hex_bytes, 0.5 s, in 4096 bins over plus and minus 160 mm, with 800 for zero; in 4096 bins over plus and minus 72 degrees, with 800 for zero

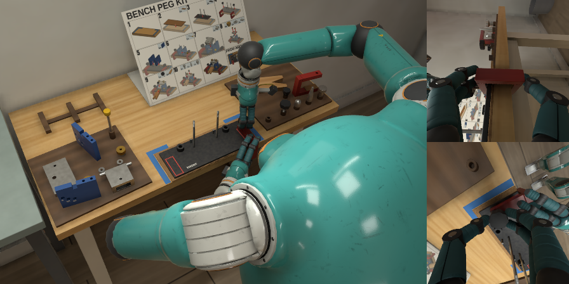R 117 872 852, 0 100 1, 8 1 -100, 25, tips 0 -22 145, 12 20 146, -12 20 146. L 146 940 796, 43 0 90, -1 100 0, 70, tips 0 47 145, 12 -41 147, -12 -40 147. Base. Camera 934, 2 75 66, 100 -3 0

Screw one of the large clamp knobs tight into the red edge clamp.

813807806809804E8CEBF8007F080280080C8038008188038008008008008008008EB800800800800800800800800800800800800
